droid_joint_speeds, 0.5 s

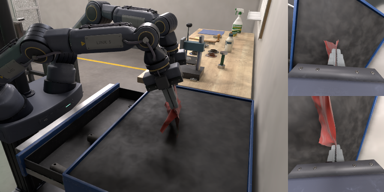R joints -16 64 10 27 -29 73 -85, 733 -46 232, 38 11 -92, 89 24 39, 2. L joints -21 56 -19 41 -11 77 -65, 678 140 223, 21 7 -98, 94 25 22, 2. Torso joints 541. Camera 894 -634 572, -36 81 -46, 91 42 1

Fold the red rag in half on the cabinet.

[0.03, 0.06, 0.08, 0.01, -0.04, -0.56, -0.31, 1.00, 0.01, 0.04, -0.10, -0.17, -0.05, -0.05, 0.26, 0.95, 0.000]
